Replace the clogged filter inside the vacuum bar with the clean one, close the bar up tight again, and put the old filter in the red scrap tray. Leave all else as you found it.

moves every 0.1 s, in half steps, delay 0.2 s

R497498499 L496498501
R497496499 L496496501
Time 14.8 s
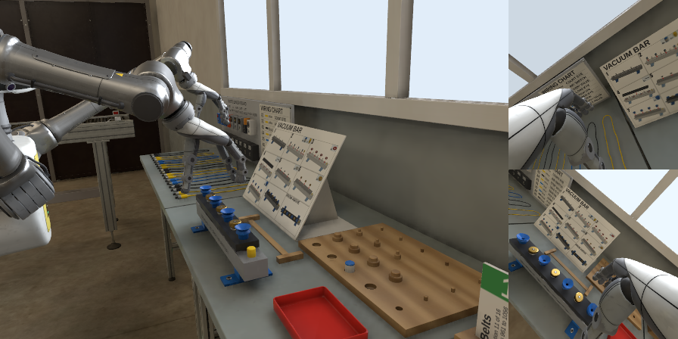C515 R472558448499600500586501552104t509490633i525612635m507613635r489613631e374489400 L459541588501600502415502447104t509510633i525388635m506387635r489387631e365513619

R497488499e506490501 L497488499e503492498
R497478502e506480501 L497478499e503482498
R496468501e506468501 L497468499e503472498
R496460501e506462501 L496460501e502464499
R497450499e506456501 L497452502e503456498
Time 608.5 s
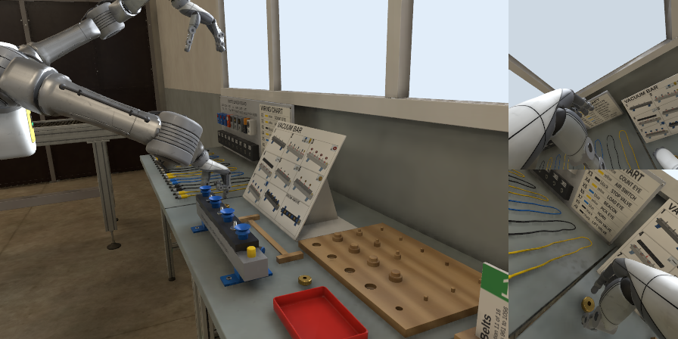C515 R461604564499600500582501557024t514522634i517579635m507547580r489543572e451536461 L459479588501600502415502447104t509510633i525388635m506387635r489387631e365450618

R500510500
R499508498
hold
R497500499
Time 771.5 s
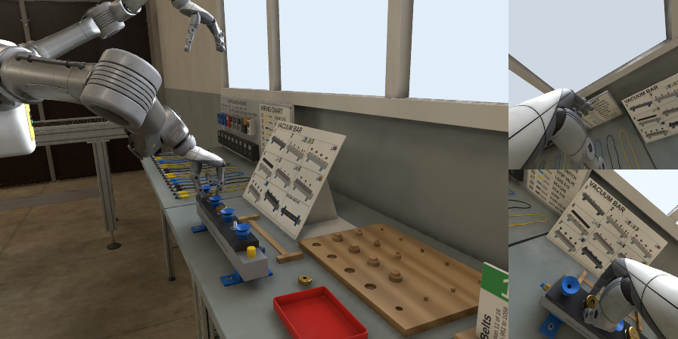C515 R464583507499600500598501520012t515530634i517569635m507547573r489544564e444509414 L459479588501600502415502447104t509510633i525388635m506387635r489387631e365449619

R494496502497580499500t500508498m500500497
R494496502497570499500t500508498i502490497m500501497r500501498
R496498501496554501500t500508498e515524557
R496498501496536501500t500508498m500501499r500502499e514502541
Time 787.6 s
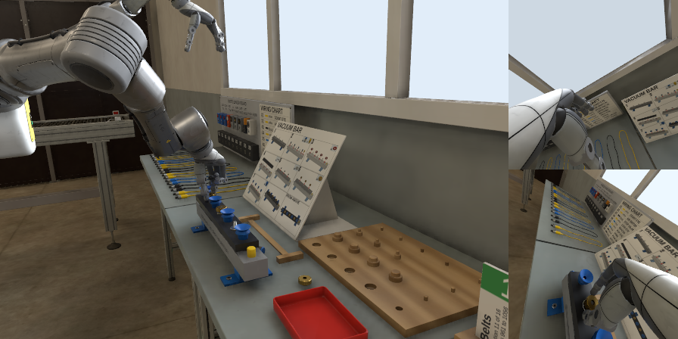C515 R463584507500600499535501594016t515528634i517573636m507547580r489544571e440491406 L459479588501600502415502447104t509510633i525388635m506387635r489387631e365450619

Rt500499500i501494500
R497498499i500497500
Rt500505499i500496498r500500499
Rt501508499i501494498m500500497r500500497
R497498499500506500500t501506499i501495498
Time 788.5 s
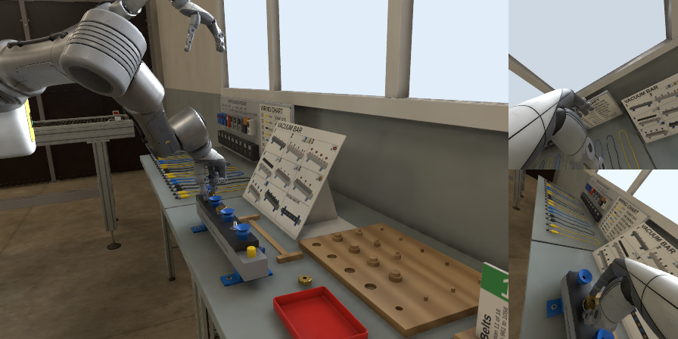C515 R463584507500600499546501589013t515529634i517569635m507547575r489544567e439493405 L459479588501600502415502447104t509510633i525388635m506387635r489387631e365450619

R496498501499580498500t500506499i501491498m500500497
R497498502499590498500t500507499i501490497m500500497r500501497
R496498501499594498500t500508498i501489497m500500497r500501497e533558555
R496498501499596498500t500509498i502488496m500500497
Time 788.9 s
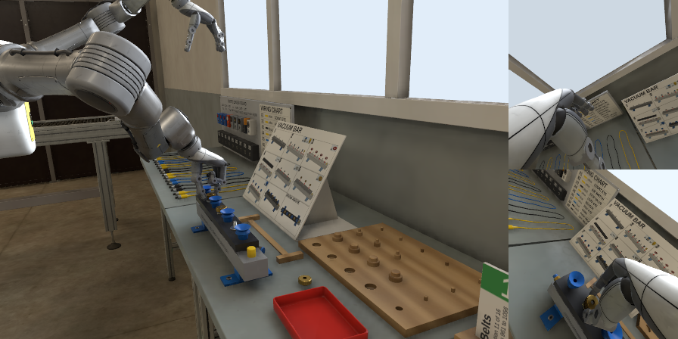C515 R463583507499600500585501552013t515529634i516569636m507547572r489545564e441503408 L459479588501600502415502447104t509510633i525388635m506387635r489387631e365450619

R496498501497594499500t500509498m500501497r500501498
R496498501497590499500t500509498
R494498499497580499500t500509498r500501499e527546578
R493498500497568499500t500509498 Le502496499
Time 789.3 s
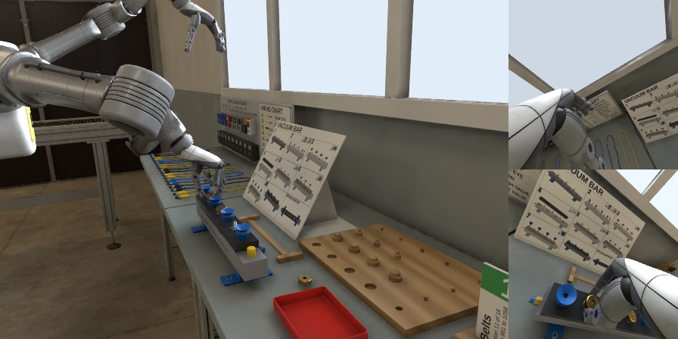C515 R464583507499600501599501488012t515530634i517568635m507548568r489546561e448515422 L460479588501600502415502447104t509510633i525388635m506387635r489387631e365450619

R496498501496552501500t500508498
R496498501496536501500t500508498
R494498499497518499500t500508498
Rt500508498
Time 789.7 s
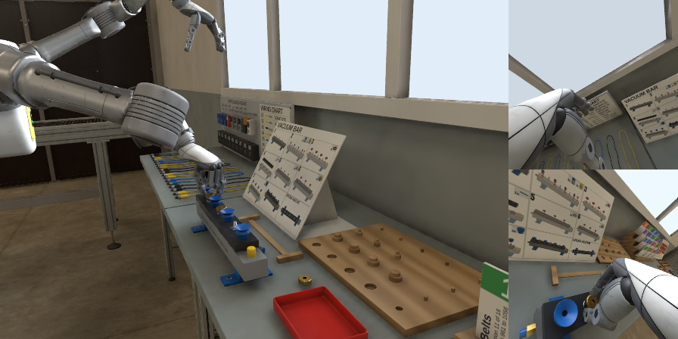C515 R464583507499600501587501451012t515530634i517569635m507548568r489547561e450520431 L459479588501600502415502447104t509510633i525388635m506387635r489387631e365449619

Rt500508498
Rt500508498
R497498499500500500500t500508498
Rt500509498
Rt500509498i501488497
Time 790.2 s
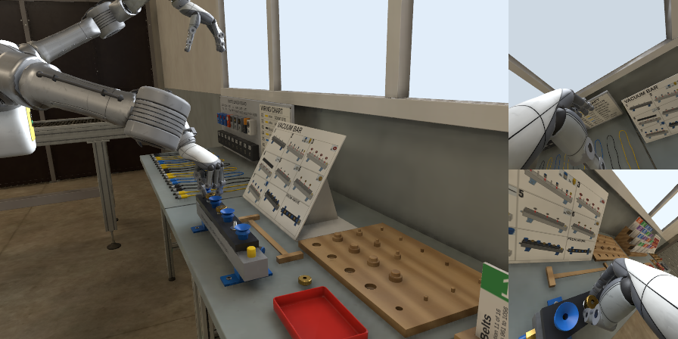C515 R464583507500600501586500449013t515530634i517568635m507548568r489547561e450521432 L459479588501600502415502447104t509510633i525388635m506387635r489387631e365449619

Rt500509498
Rt500507499i501492498
Rt500502499i500498499
Rt500499500i500501500
hold
Rt500499500i500501500
Rt500499500
Rt499497500i500503500
Rt499496500i500507500m500499504r500499503
Ri500506500m500499506r500497507
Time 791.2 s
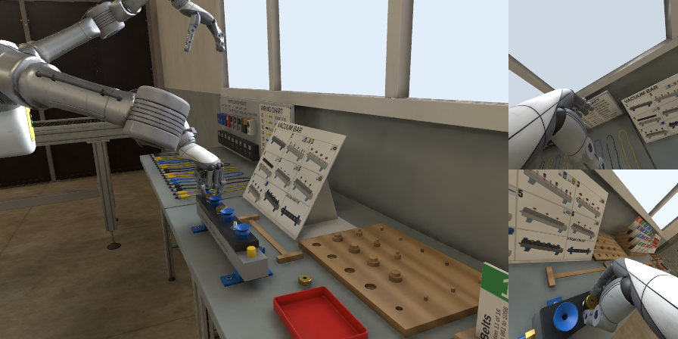C515 R464583506500600501586501449016t515527634i517571636m507548568r489547561e450520432 L459479588501600502415502447104t509510633i525388635m506387635r489387631e365449619

Rt500499500m499500506r500497507
R497498502500496500500m499500507r500499506
R496498501498484501500t500501500m500500506r500500504
R494498502498468501500m500500502r500500503
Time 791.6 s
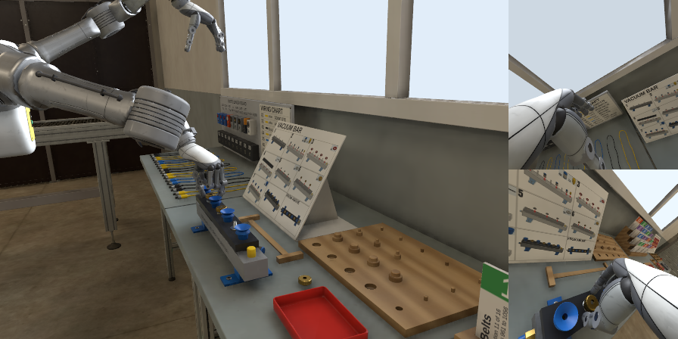C515 R464583507500600501586501449022t514524634i517577636m507548574r489543567e450520432 L459479588501600502415502447104t509510633i525388635m506387635r489387631e365449619

R496498501500450500500m500500502
R497498499500436500500m500500502
R496498498500422500500m500500502e479454434
R497498499502412499500m500500501
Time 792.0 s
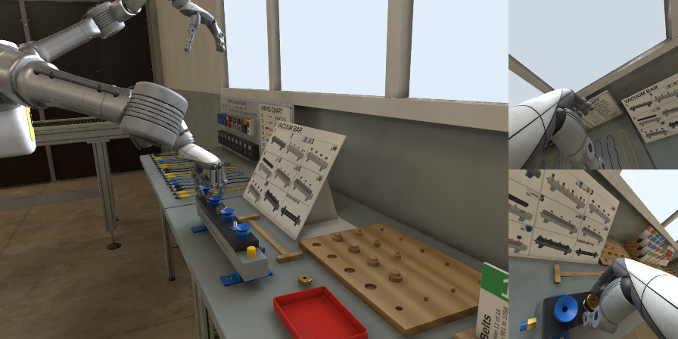C515 R464584507499600499596501473021t514525634i517577636m507547579r489543571e449516425 L459479588501600502415502447104t509510633i525388635m506387635r489387631e365449619

R497496499503406501500
R497498499503404501500
R497496499503406501500e469438441
R497496499503410501500 Le505506497
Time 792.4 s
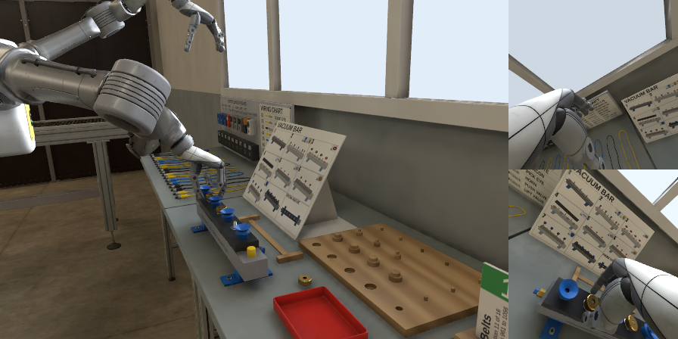C515 R463584507499600498594501535021t514525634i517577636m507547580r489543571e443505411 L459479588501600502415502447104t509510633i525388635m506387635r489387631e365449619

R497494499504418502500
R500492500503428501500
R497500499503444501500
R498496501503460501500
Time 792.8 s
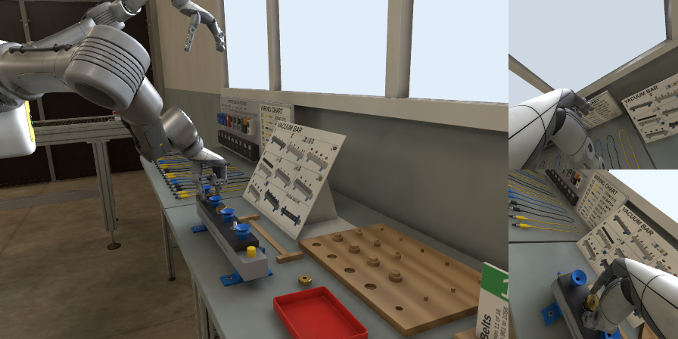C515 R463584507500600498557501582021t514525634i517577636m507547580r489543571e440494405 L459479588501600502415502447104t509510633i525388635m506387635r489387631e365449619

R497496499501478502500
hold
hold
Ri499499500
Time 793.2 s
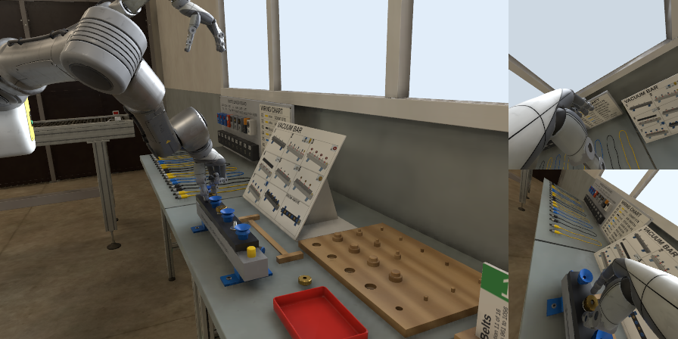C515 R463583506500600499535501594021t514525634i517577636m507547580r489543571e440490406 L459479588501600502415502447104t509510633i525388635m506387635r489387631e365449619

Rt500503500i499496500
Rt501505500i500495500
Ri500494500
Rt500504500i500494500
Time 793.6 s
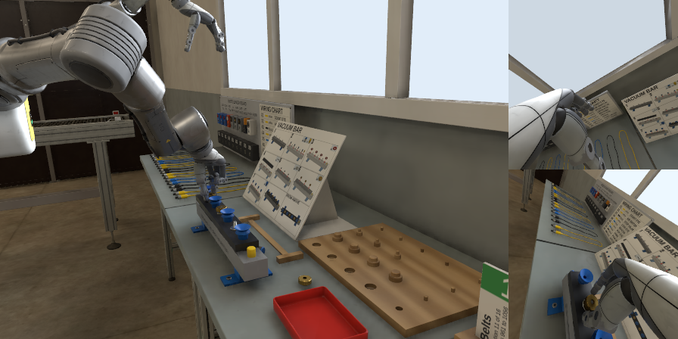C515 R463583506500600499535501594017t515527634i516574636m507547580r489543571e440490406 L459479588501600502415502447104t509510633i525388635m506387635r489387631e365449619

Rt500499500i500494500
Ri501494500
Rt500504499i500495498
Rt501509498i501492497m500500498r500500498
Rt501513497i502488496m500500496r500500497
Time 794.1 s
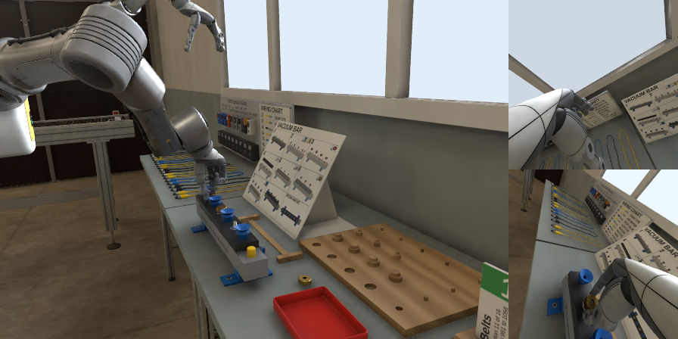C515 R463583507500600499535501594013t515528634i516569636m507547580r489543571e440490406 L459479588501600502415502447104t509510633i525388635m506387635r489387631e365449619

Rt501512498r500500497
R496498501500510500500t500509498i501490497m500500497r500500497
R497498502500522500500t500505499i500494498m500500497r500500497
R496500501500540500500t500504499i500495499m500500497r500500497
R497498499500558500500t500506499i501494499m500500497r500501497
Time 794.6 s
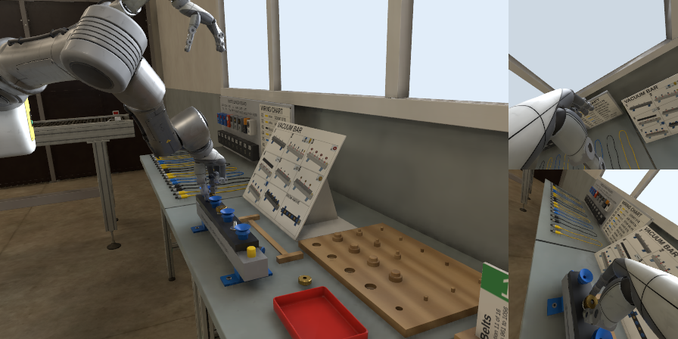C515 R463584507500600499539501592012t515530634i517569635m507547576r489544567e440492406 L459479588501600502415502447104t509510633i525388635m506387635r489387631e365449619

R497498499500572500500t500505499m500500497
R497498502501582497500t500506499i501492498e518550526
R497500502499590498500t500507498i501491497m500501498r500501498
R497498502499596498500t500508498i501490497m500501498
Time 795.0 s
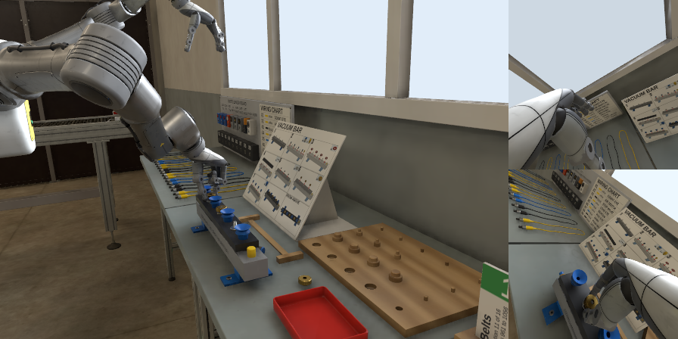C515 R463583507499600499574501568013t515530634i517569636m507547572r489544564e440501407 L459479588501600502415502447104t509510633i525388635m506387635r489387631e365450619

R496498501497596499500t500510498i501489497m500501497r500501498
R494498502497594499500t500511498i502488497r500501498
R494498502497588499500t500510498e531552583
R494498502496578498500t500510498
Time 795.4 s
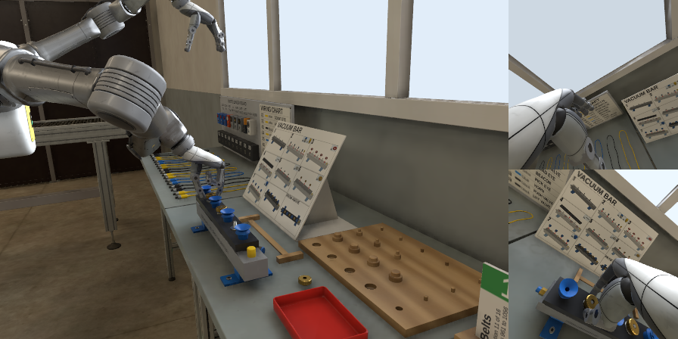C515 R464584507499600501600501508013t515530634i516569635m507549569r489546561e446513419 L459479588501600502415502447104t509510633i525388635m506387635r489387631e365450619

R497498502496564498500t500509497
R497498502497548499500t500509497
R497498502497530499500t500509497
R496498501498514501500t500510498
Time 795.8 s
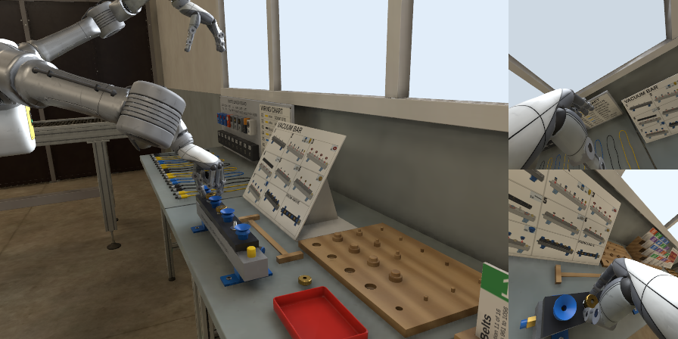C515 R464583507500600501591501458012t515530634i517569636m507549568r489546560e450521430 L459479588501600502415502447104t509510633i525388635m506387635r489387631e365449619

R497498502498504501500t500510498
Rt500509498
Rt500509498i501488497
Rt500504499i501494499
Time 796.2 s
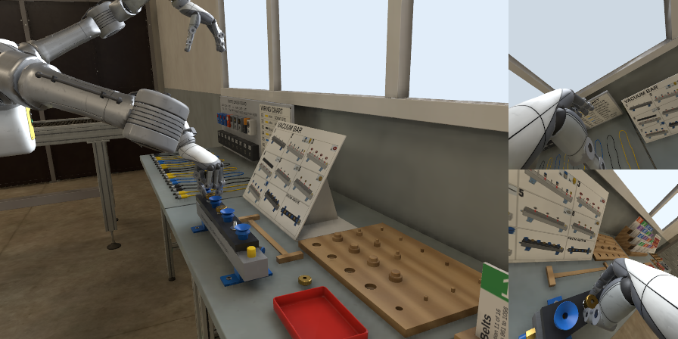C515 R464584507499600500586501449012t515530634i517569636m507549568r489546560e450522432 L459479588501600502415502447104t509510633i525388635m506387635r489387631e365449619

Rt500499500i501500500
R496498501i500501500
Rt500499500
Rt500499500
Rt500498500i500501500
Rt499495500i500505499m500500501r500500501
Ri500507499m500499506r500498505
Rt500498500i500505499r500497507
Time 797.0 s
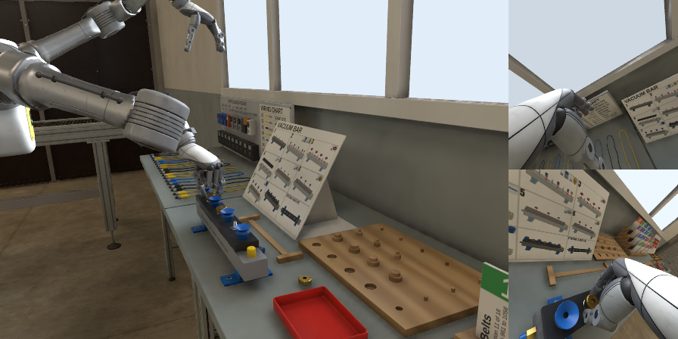C515 R464584507499600500586501449016t515528634i517572636m507549568r489546560e450522432 L459479588501600502415502447104t509510633i525388635m506387635r489387631e365449619

Ri500501500m500500506r500498507
R498498501500492500500m500500506r500499506
R498498501500478500500m500499505e501482487
R497498499500458500500m500499504
